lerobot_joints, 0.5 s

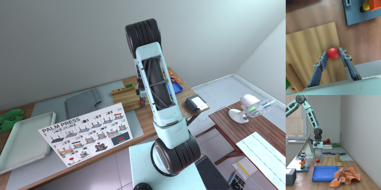R joints -13 44 -13 113 20 26 64, 475 19 35, 0 0 -100, -98 -19 0, 45. Torso joints 406. Base. Camera -6 119 736, 62 -13 -78, -21 -98 0
{"j1.pos": -12.8, "j2.pos": 43.8, "j3.pos": -12.6, "j4.pos": 112.6, "j5.pos": 20.3, "j6.pos": 25.8, "j7.pos": 64.2, "grip.pos": 32, "t1.pos": 405.6, "forward.pos": 0.0, "left.pos": 0.0, "turn_left.pos": 0.0}

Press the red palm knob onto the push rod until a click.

{"j1.pos": -13.1, "j2.pos": 42.9, "j3.pos": -13.0, "j4.pos": 112.9, "j5.pos": 20.0, "j6.pos": 26.5, "j7.pos": 64.4, "grip.pos": 23, "t1.pos": 405.7, "forward.pos": 0.0, "left.pos": 0.0, "turn_left.pos": 0.0}
